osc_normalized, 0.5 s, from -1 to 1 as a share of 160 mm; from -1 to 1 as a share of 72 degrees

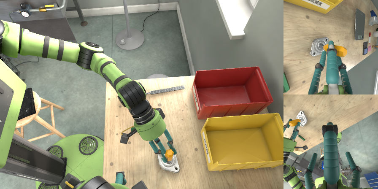R 455 -256 266, 0 0 -100, 0 -100 0, 102. L 572 -102 94, 41 -56 -72, 39 -61 69, 31. Camera 513 -251 743, -1 49 -87, 100 -6 -5

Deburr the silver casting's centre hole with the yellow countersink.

[0.000, 0.001, 0.000, 0.000, 0.000, 0.000, -1.00, -0.018, -0.016, 0.005, -0.005, -0.011, 0.286, 1.00]
